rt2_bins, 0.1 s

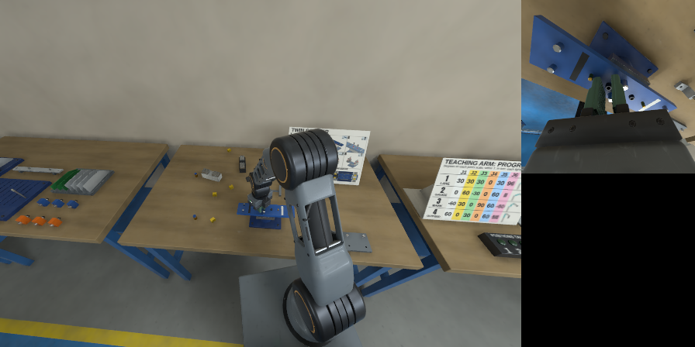R 448 79 95, 1 0 -100, 52 -85 0, 14. Base. Head -10 46. Camera 19 152 763, 68 -12 -72, -17 -98 0

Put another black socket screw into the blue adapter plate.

0 128 128 128 128 128 128 194 128 128 128 128 128
